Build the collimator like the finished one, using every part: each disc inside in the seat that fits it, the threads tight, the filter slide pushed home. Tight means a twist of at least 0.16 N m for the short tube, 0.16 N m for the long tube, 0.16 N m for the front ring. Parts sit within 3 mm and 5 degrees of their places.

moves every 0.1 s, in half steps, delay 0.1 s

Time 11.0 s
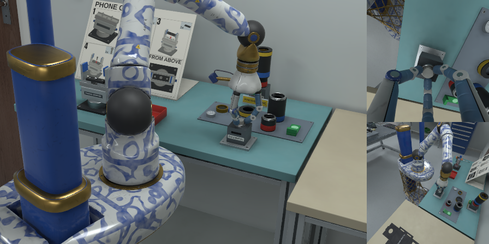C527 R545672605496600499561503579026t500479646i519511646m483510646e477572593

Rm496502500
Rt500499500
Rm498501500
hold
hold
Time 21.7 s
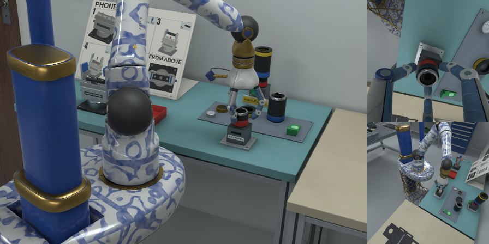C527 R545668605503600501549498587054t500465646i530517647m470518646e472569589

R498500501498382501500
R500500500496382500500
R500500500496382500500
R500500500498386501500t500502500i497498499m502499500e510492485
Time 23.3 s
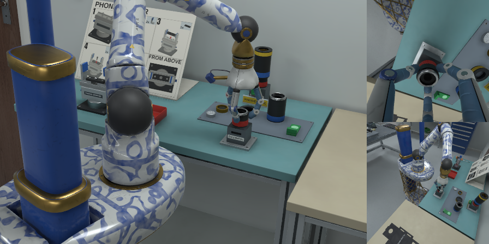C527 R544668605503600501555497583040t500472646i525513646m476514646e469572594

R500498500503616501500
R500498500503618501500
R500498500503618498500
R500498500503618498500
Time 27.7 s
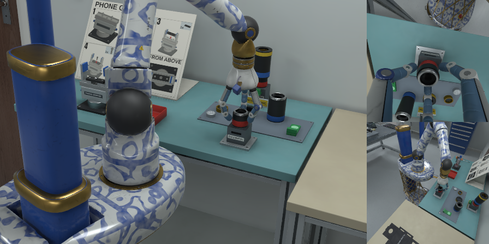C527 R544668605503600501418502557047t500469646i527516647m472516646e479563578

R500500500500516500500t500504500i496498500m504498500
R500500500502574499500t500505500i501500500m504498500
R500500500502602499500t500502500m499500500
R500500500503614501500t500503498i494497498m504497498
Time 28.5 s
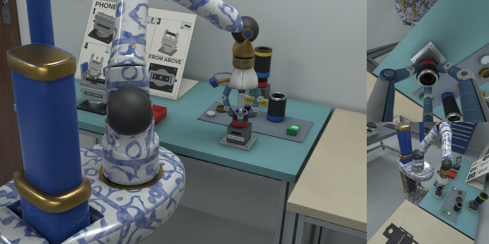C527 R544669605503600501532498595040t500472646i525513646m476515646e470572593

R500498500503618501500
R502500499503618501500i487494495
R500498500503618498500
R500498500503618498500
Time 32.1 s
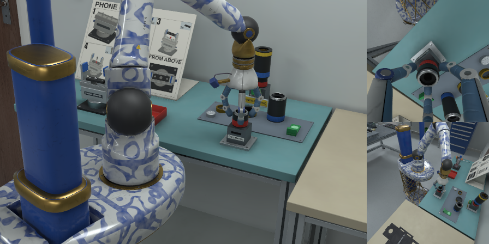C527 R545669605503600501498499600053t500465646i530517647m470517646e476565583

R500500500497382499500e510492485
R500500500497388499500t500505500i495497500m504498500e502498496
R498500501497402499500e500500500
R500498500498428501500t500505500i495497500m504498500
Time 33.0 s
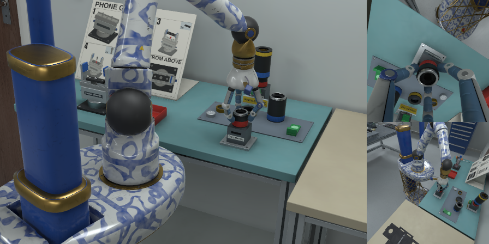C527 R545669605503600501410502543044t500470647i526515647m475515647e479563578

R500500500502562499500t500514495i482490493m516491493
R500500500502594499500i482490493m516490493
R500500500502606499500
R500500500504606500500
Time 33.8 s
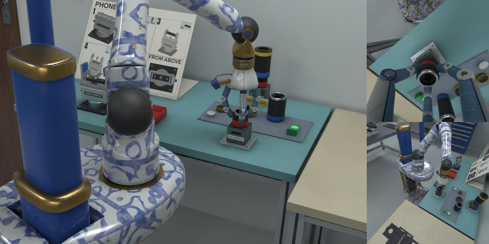C527 R545669605503600501519498598040t500472646i525514646m476514646e470572593

R500500500503606498500
R500498500504606500500
R500498500503606501500
R500500500502606499500
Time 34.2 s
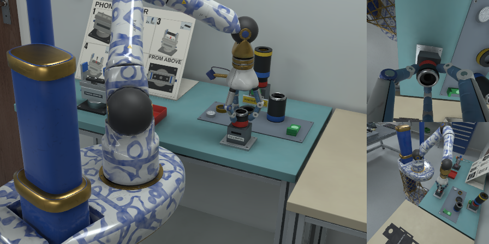C527 R544669605503600501579497562040t500472646i524514647m475514646e467578600

R500500500503606498500i482491492
R500498500503606498500
R502498499503606501500e490546534
R500498500503606501500
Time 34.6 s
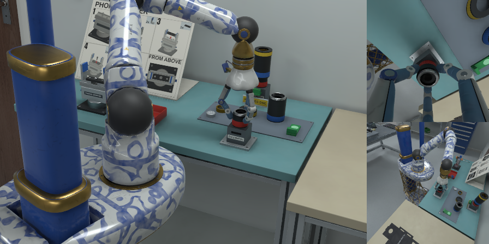C527 R544669605503600501597498476040t500472646i524514647m475514646e464589609

R500498500502606499500
R500500500502596499500
R500498500502576499500e497532518
R500498500502560499500
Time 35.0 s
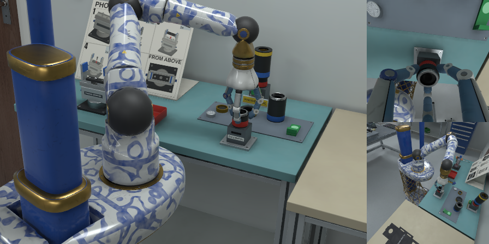C527 R545669605502600501555499417040t500473646i524514647m475514646e463598614

R500498500502556499500
R500498500502556499500
R500498500502554499500
R500498500502554499500e500524512
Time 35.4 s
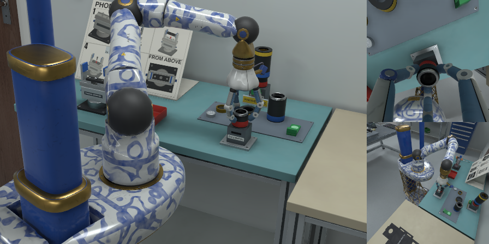C527 R545669605503600501515501401040t500473646i524514647m475514646e463602616

R500498500502554499500m517492493
R500498500500554500500e499510505
R500498500500554500500e500492496
R500498500502554499500
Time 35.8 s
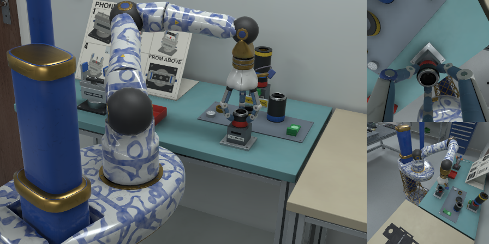C527 R545669605502600501474501403040t500473646i524514647m476514646e463604618

R500498500502554499500
R500498500502556499500e499506503
R500498500502556499500i481492491m516491493e498490497
R500498500502554499500
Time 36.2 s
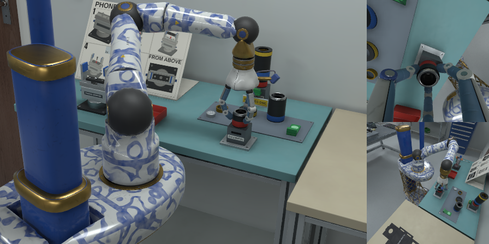C527 R545669605503600501437503422040t500473646i525513647m477515646e463604618

R500498500500554500500
R500498500500556500500i479493491m514489493
R501498497502556499500i478494491m512488494
R501498497502546499500
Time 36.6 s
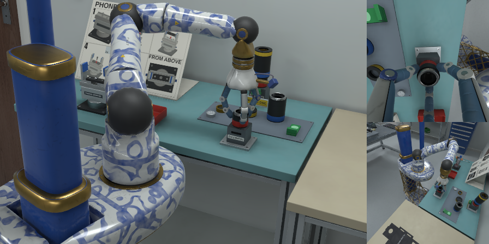C527 R545669605503600501414503449040t500473646i527513647m479517646e463606619

R498500501500486500500i478496492m511485494
R499500503i479497492m510482493
hold
hold
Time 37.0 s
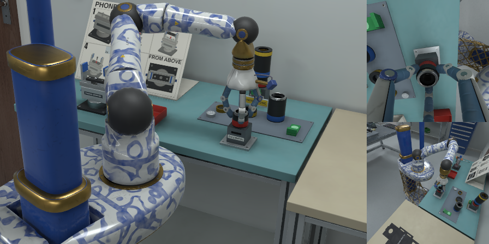C527 R545669604503600501412503453040t500472646i522514646m475516646e463606618

hold
R498498504t500508497i488496495m509491496
R499492505t500502499i497499499m502498499
R499482505t500499500i501500500m499500500
R499468503t500499500i501500500m499501500
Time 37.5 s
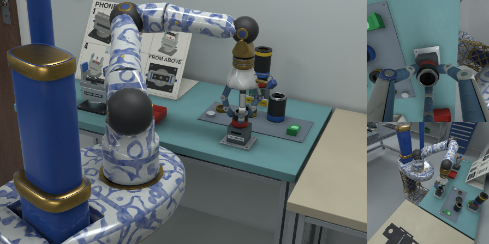C527 R545668605503600501412503453043t500471646i525516647m475516646e463605618

R499450503500498500500t500498500i500500499m498501500e500486493
R497442507498494501500t500499500i500499500m501498500
R491456520498478501500t500503499i497497499m503496499
R485476533498458501500t500509498i490493497m510493497
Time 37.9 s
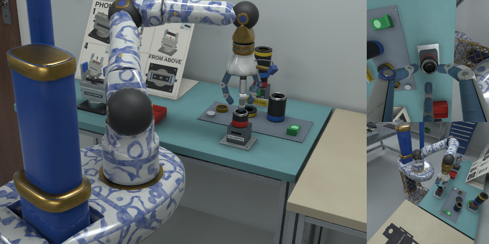C527 R544658606503600501414503450044t500470646i525515646m474516646e462602617

R475492555499434503500t500500501i501500500m499500500
R468498571498416504500t500503500i495497499m505497499e471484487
R463504578497406502500t500497501i505503502m496502502e469488488
R463512581499402503500e473486486
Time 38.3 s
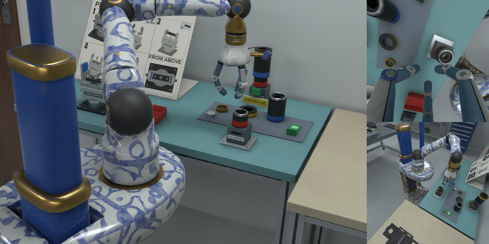C527 R537656621502600500460500408033t500474646i520512645m479512645e455597613

R463532581500402504500e480492491
R463556581499404503500e485504498
R464578576501410502500e489514504
R468584566502420503500e495522510
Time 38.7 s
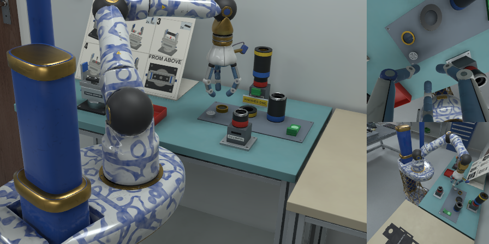C527 R529665637501600499523499403039t500473646i524514647m476514647e453597612

R477566547502442503500
R487542529501464502500
R494520513503484501500
hold
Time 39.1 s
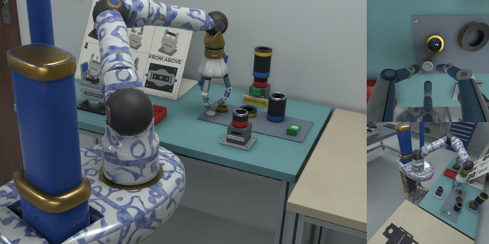C527 R525678646499600499559500419039t500473646i524514647m476514647e452602614

R499500498502500499500
hold
hold
R503506498
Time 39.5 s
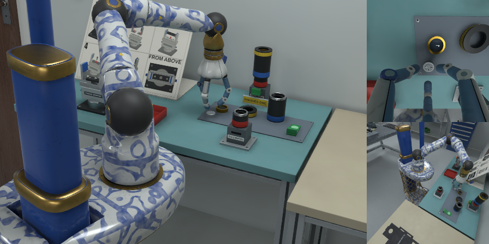C527 R524678646500600500559500419039t500473646i524514647m476514647e452601614

R504516495
R502528496
R501534497500502500500
R500530500
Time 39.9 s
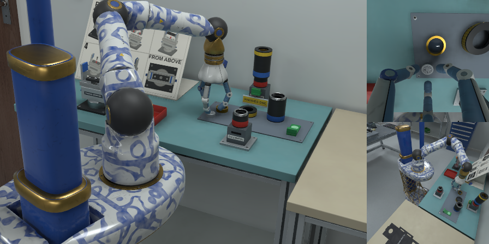C527 R525684646500600500558500419039t500473646i524514647m476514647e452604615

R500520500t500502500i498499500m502499500
Rt500504500i496497500m504497500
hold
Rt500504500i496497500m504497500
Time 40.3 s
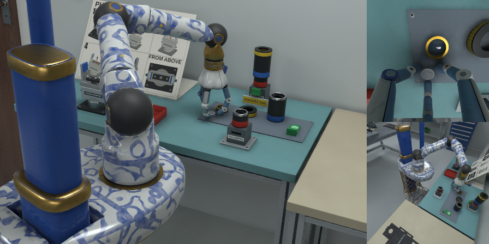C527 R525686646500600500558500419033t500476646i521512647m479512647e452605616

R500500500t500504500i496498500m505498500
Rt500504500i496498500m505498500
Rt500499500i495498500m501500500
Rt500502499i496498498m504498498
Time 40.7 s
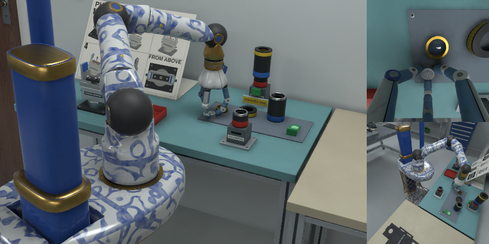C527 R525686646500600500558500419027t500478647i519511647m482511647e452605616

Rt500505498i493496496m508495496
Rt500507498
R501498497500498500500
R504484488500488500500
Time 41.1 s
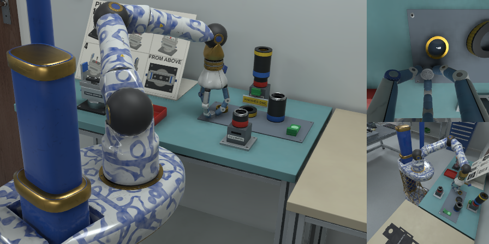C527 R525686646500600500559500419025t500479646i517510646m482510647e452605616

R512466477500472500500
R521436454500446500500m507495496
R532410434498424501500t500506497i493496497m508494496
R537394422499410503500t500507496i492495496m509493495
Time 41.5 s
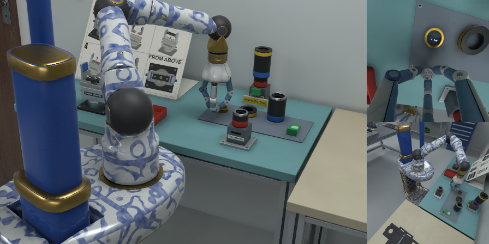C527 R530673636500600500584500446025t500479646i517510646m482510646e455593610

R540394415499402503500t500508496i491494496m510493495
R541412410498398501500
R542438411498398501500
R539466418497404502500m510493495
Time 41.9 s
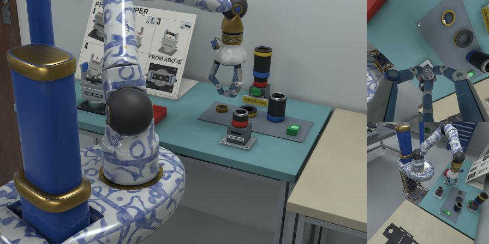C527 R538655617500600501598500519025t500479646i517509646m482510646e462574595

R536488424497414502500e540456450
R525498445498436501500e529472466
R515500467498460501500
R508498486497480499500
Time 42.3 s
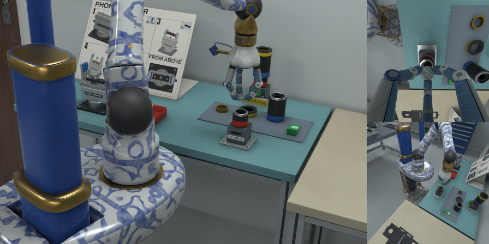C527 R544653605500600501579500561025t500479646i517509646m482510646e468567587

R502498496
Rt500506498i495497498m506494497
hold
R500502500
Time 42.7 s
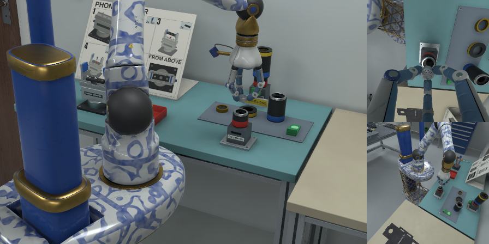C527 R545653604500600499576500565025t500478646i517510646m482510646e469567586

R500508500
R500518500
R499530503
R499536503
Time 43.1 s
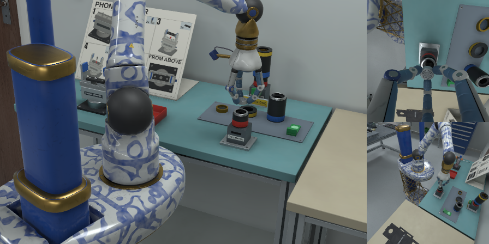C527 R545657605500600499576501565025t500478646i517510646m482510646e470568588

R501530502i494496497m507494496
R500520500t500508497i493495497m509493496
R500512500
R498508501t500506498i494496498m507495497
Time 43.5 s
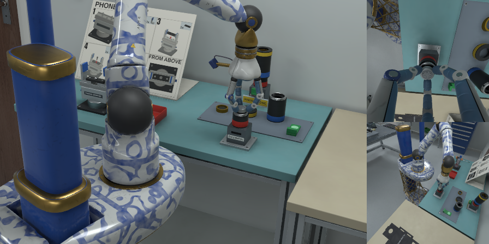C527 R545662605500600499576500565025t500478646i517509646m482509646e471569590

Rt500502499i498499499m502498499
Rt500499500i501501500m499500500
Rt500499500i502501500m499501500
Rt500498500i503501500m499501500
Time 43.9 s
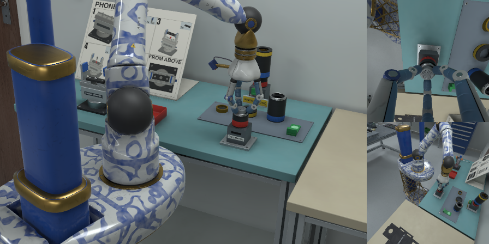C527 R545663605500600499576500565028t500477646i518510646m480510647e471569590

Rt500498500i503501500m498501500
Rt500497500i503502500m497502500
Rt500498500i503502501
Rm498502500
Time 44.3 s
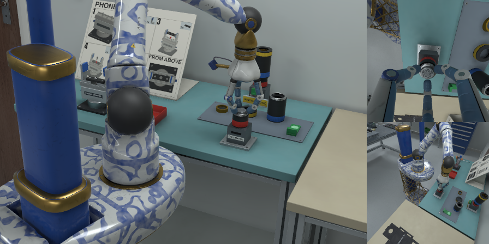C527 R545663605500600499576500565034t500474646i521512646m478512647e471569590

Ri502502500
hold
Ri501501500
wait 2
R508488509501490502500t500494500i505503500m495503500
R519476519501478502500t500488500i510505500m490506500
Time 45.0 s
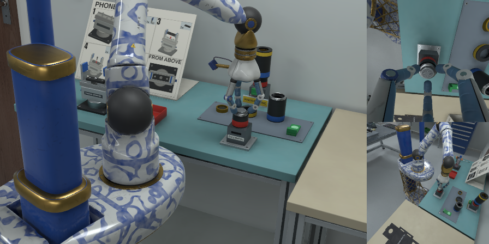C527 R545663605500600499576500565037t500474646i523514647m477513647e471569590

R534478538500456500500t500487500i511506500m489507500
R550486559501434502500
R563494574501416502500
R572498580503406501500m498501500e568544539
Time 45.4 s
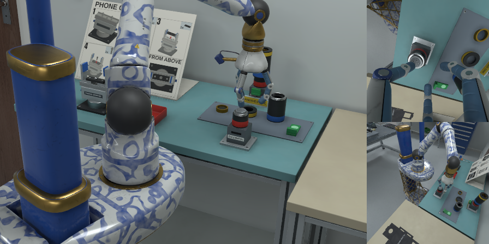C527 R553658615499600499544501590062t500460646i534519647m466520647e482573594

R574500584503402501500i501501500e564564552
R574502584503404501500e564576555
R568504578503410501500e565578545
R560506569504420500500e565572531
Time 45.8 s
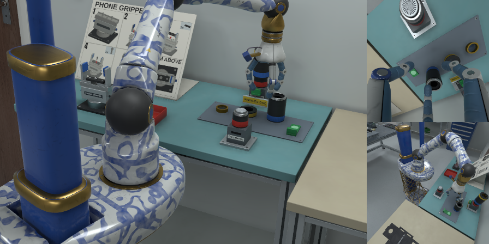C527 R569658634499600499474501596064t500460646i535520647m465520647e497589605

R543512551504440500500e549558519
R527518533504462500500e532540511
R514512515503482501500
R504504502502496499500
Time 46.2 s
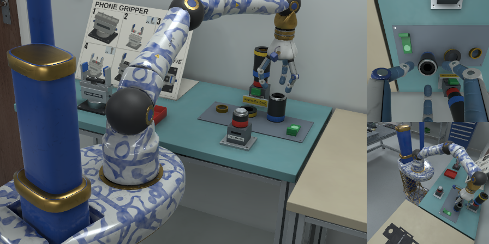C527 R577660643499600500439500579064t500460646i535520647m465520647e505598607

hold
hold
R501506502
R500512500
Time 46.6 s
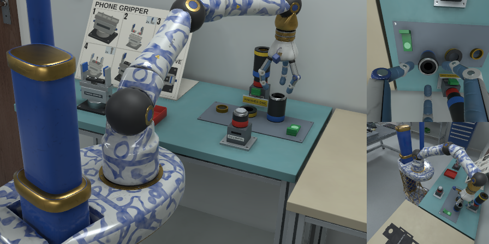C527 R577661643500600500438500579064t500460646i535520647m465520647e505598607

R500524500
R500534500
R498538501
R497538499
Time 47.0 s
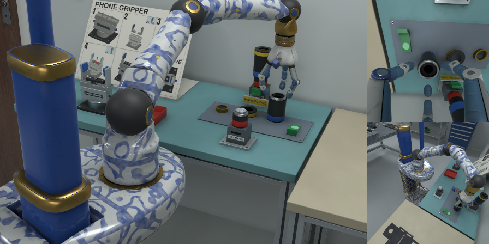C527 R577667643500600500439500579064t500460646i535520647m465520647e504600609

R497528499
R500516500t500502500i498498500m503498500
Rt500505500i496497500m505497500
hold
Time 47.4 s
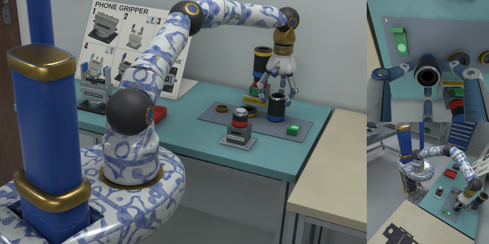C527 R577672644500600500438500579063t500461646i534520647m466519647e504602610

Rt500505500i495498500m505497500
Rt500505500i495498500m505497500
Ri495498500m501500500
Rt500501500i499499500m503499499
Rt500504499i494496498m508495497
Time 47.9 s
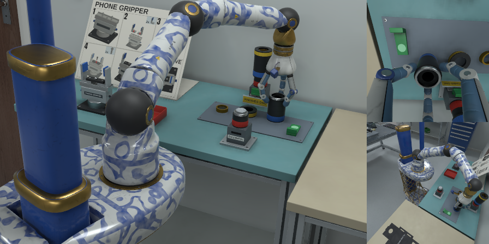C527 R577672644500600500439500579051t500467646i529516647m471517647e504601610

Rt500509497i488493496m514491495
Rt500511496i485492494m516490494
R498498497i486492495
R491488489500496500500
R482470478500490500500
R465440458500482500500
R448416440500476500500
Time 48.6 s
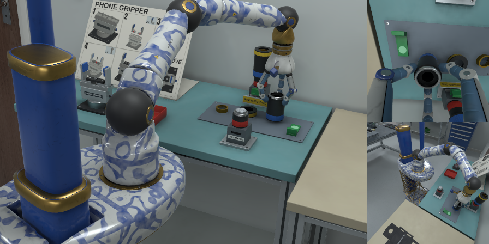C527 R575669641500600500436500577050t500467646i529516646m471517647e501598609

R434400425500470500500
R429400417498466501500
R428418415497466502500
R428440415497466502500
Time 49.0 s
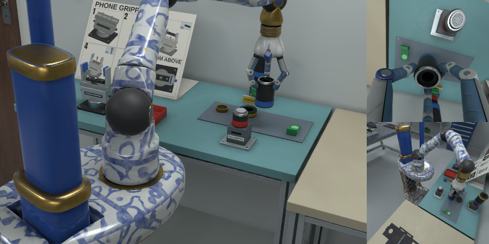C527 R560648623501600501419500559050t500467646i529516646m471516647e482574594

R434464421497468502500
R441484430498472501500
R458496450498480501500
R474498469497488502500
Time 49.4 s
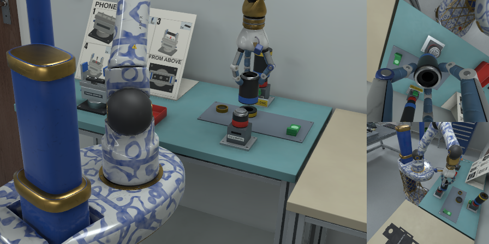C527 R548642609501600501409500541050t500467646i529516646m471516647e473564580

R489498486497494502500
hold
hold
hold
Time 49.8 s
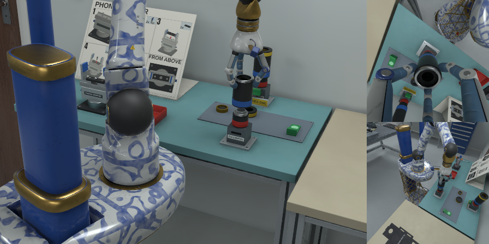C527 R545642604500600500407500536050t500467646i529516646m471516647e471561575

R498506501
R498514501
R499520503
R499520503
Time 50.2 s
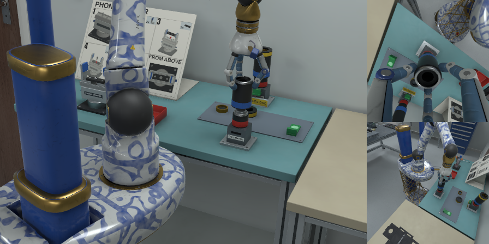C527 R544645605500600500407500536050t500467646i529516646m471516647e471562577

R500516500
R500512500t500511497i486493495m514491495
R500510500
R500508500
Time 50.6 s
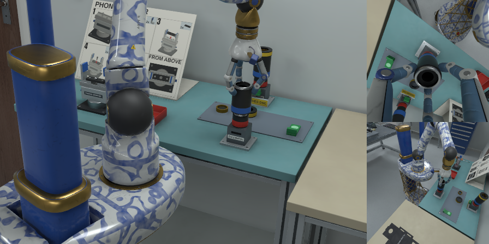C527 R544648605500600500407500536050t500467646i529516646m471516647e471562578

hold
hold
R500498500500536500500
R500498500500574500500
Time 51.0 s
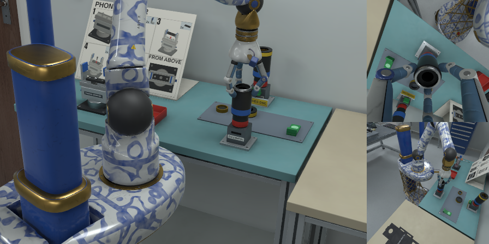C527 R544649605500600500407500536050t500466646i528516646m471516647e472562578

R498500501499598498500
R498500501499612498500
R500498500500616500500
R500498500500618500500e481542558
